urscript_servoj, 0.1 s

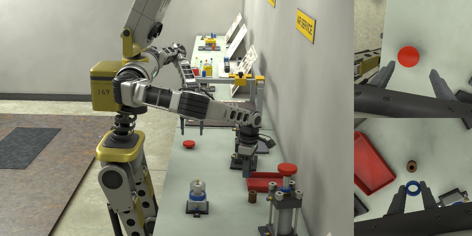R joints 93 38 -114 91 -87 68 -112, 476 -193 115, 0 0 -100, -27 -96 0, 30. L joints 80 75 -117 141 -121 70 -15, 241 257 82, 0 0 -100, 100 6 0, 74. Torso joints 470. Base. Camera 387 -1694 865, -10 93 -34, 99 11 0
servoj([1.6284, 0.6671, -1.9850, 1.5882, -1.5259, 1.1907, -1.9624]) # right
rq_move(185) # right
servoj([1.3963, 1.3149, -2.0376, 2.4558, -2.1183, 1.2206, -0.2607]) # left
rq_move(83) # left
set_torso([0.470])
set_base([0.000, 0.000, 0.0000])

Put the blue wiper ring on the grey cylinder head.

servoj([1.6659, 0.5561, -1.9355, 1.5833, -1.4871, 1.2550, -1.8750]) # right
rq_move(254) # right
servoj([1.3479, 1.3460, -2.0515, 2.4635, -2.1807, 1.1966, -0.1401]) # left
